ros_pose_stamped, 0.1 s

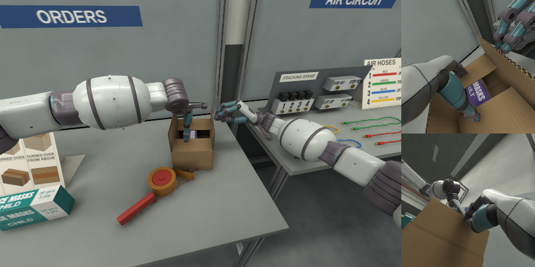R 832 -82 193, 2 95 -32, 0 32 95, 0, tips 21 57 151, 32 67 154, 6 61 153. L 827 61 135, 1 0 -100, -100 1 -1, 119, tips 21 12 152, 29 -129 154, 6 -129 154. Base. Head 0 38. Camera 238 0 566, 79 0 -61, 0 -100 0
right_pose: {position: {x: 0.8315, y: -0.0818, z: 0.1927}, orientation: {x: 0.009, y: 0.811, z: 0.585, w: 0.009}}
right_gripper: {position: 0.0000}
right_thumb: {thumb_x: 0.0210, thumb_y: 0.0571, thumb_z: 0.1515}
right_index: {index_x: 0.0316, index_y: 0.0666, index_z: 0.1541}
right_middle: {middle_x: 0.0058, middle_y: 0.0612, middle_z: 0.1529}
left_pose: {position: {x: 0.8270, y: 0.0605, z: 0.1348}, orientation: {x: -0.703, y: 0.711, z: -0.005, w: 0.005}}
left_gripper: {position: 0.1190}
left_thumb: {thumb_x: 0.0209, thumb_y: 0.0116, thumb_z: 0.1523}
left_index: {index_x: 0.0294, index_y: -0.1287, index_z: 0.1539}
left_middle: {middle_x: 0.0058, middle_y: -0.1293, middle_z: 0.1536}
base: {forward: 0.0000, left: 0.0000, turn_left: 0.000}
head: {pan: -0.002, tilt: 0.663}

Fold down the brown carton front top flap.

right_pose: {position: {x: 0.8325, y: -0.0778, z: 0.1917}, orientation: {x: 0.009, y: 0.811, z: 0.585, w: 0.008}}
right_thumb: {thumb_x: 0.0250, thumb_y: 0.0799, thumb_z: 0.1406}
right_index: {index_x: 0.0291, index_y: 0.0499, index_z: 0.1467}
right_middle: {middle_x: 0.0064, middle_y: 0.0549, middle_z: 0.1496}
left_pose: {position: {x: 0.8267, y: 0.0605, z: 0.1278}, orientation: {x: -0.702, y: 0.712, z: 0.001, w: -0.002}}
left_gripper: {position: 0.1188}
left_thumb: {thumb_x: 0.0210, thumb_y: 0.0131, thumb_z: 0.1519}
left_index: {index_x: 0.0294, index_y: -0.1295, index_z: 0.1536}
left_middle: {middle_x: 0.0058, middle_y: -0.1294, middle_z: 0.1549}
base: {forward: 0.0001, left: 0.0000, turn_left: 0.000}
head: {pan: 0.000, tilt: 0.663}
